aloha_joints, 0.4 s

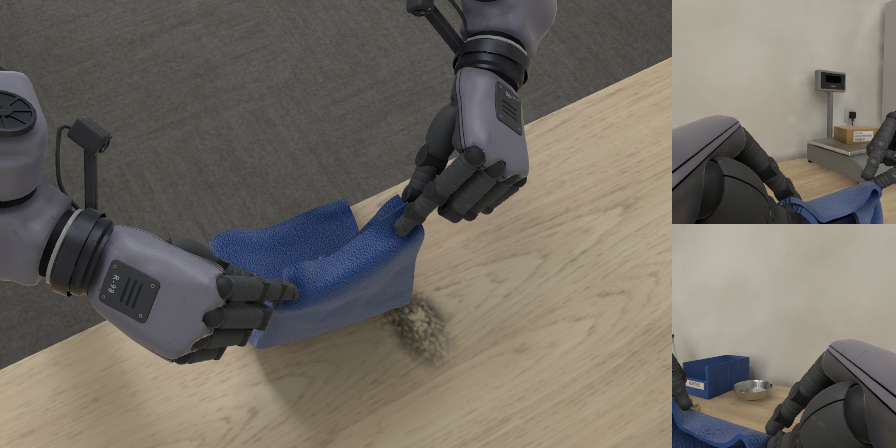R joints 28 3 71 68 -53 -27, 665 -104 174, 18 74 -65, 87 18 45, 0, tips 13 39 125, 21 51 126, 5 45 63, -12 43 56, -28 40 50. L joints 23 -8 77 53 -48 -22, 650 28 174, 22 -73 -64, -88 13 -45, 0, tips 13 -39 126, 21 -54 127, 5 -45 63, -12 -43 55, -28 -40 51. Torso joints 648. Base. Camera 903 -207 740, -42 27 -87, 46 89 5
[0.403, -0.136, 1.352, 0.921, -0.838, -0.380, 0.00, 0.013, -0.039, 0.126, 0.021, -0.054, 0.127, 0.005, -0.045, 0.063, -0.012, -0.043, 0.055, -0.028, -0.040, 0.051, 0.489, 0.058, 1.236, 1.178, -0.918, -0.479, 0.00, 0.013, 0.039, 0.125, 0.021, 0.051, 0.126, 0.005, 0.045, 0.063, -0.012, 0.043, 0.056, -0.028, 0.040, 0.050, 0.648, 0.000, 0.000, 0.000]

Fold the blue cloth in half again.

[0.463, -0.126, 1.282, 0.937, -0.827, -0.388, 0.00, 0.016, -0.056, 0.120, 0.019, -0.037, 0.120, 0.005, -0.045, 0.063, -0.012, -0.043, 0.055, -0.028, -0.040, 0.051, 0.570, 0.053, 1.126, 1.193, -0.908, -0.514, 0.00, 0.016, 0.053, 0.120, 0.020, 0.037, 0.121, 0.005, 0.045, 0.063, -0.012, 0.043, 0.056, -0.027, 0.040, 0.051, 0.648, 0.000, 0.000, 0.000]
